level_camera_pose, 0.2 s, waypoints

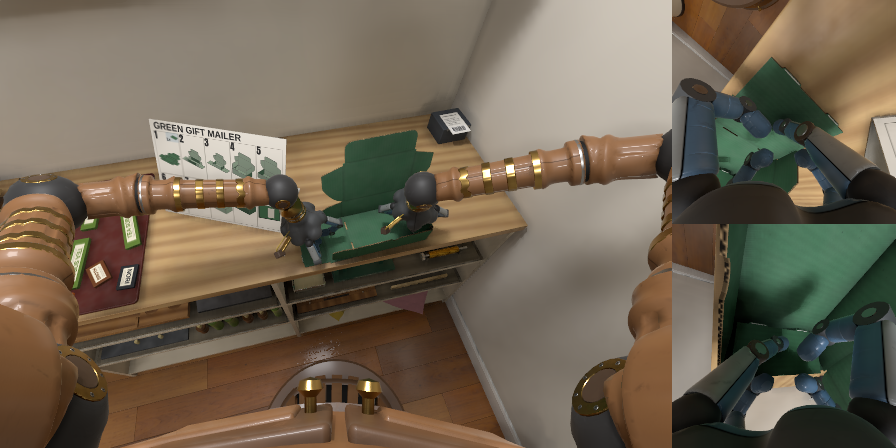R 239 771 526, 16 91 38, 10 -40 91, 18, tips 0 -3 179, 35 0 133, 0 34 132, -34 0 131. L -62 812 451, 24 97 7, -94 25 -25, 5, tips 0 -9 172, 34 0 132, 0 -34 133, -34 0 132. Base. Head 1 57. Camera 823, 0 84 54, 100 0 0
R560693381516591538510460591018t500500500i500500500m500500500r500500500 L484703363524597507406525475005t500500500i500500500m500500500r500500500 B500500500 E500500

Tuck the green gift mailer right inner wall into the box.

R562693382516591538510460591018i500499500r500500501 L484705363523597506406524474024t500519511m500499501
